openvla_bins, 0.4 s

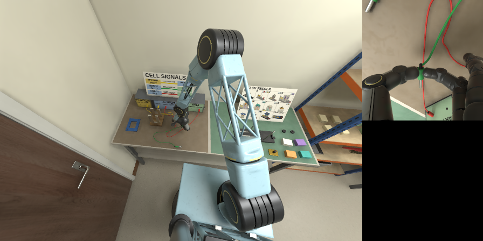R 12 46 1092, 4 50 87, -62 -66 41, 5, tips 0 -19 157, 30 95 177, 0 10 159, -30 96 176. Camera 1009, 0 -55 -84

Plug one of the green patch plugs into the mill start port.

165 86 159 128 78 49 0 128 128 128 128 128 128 128 128 128 128 128 128
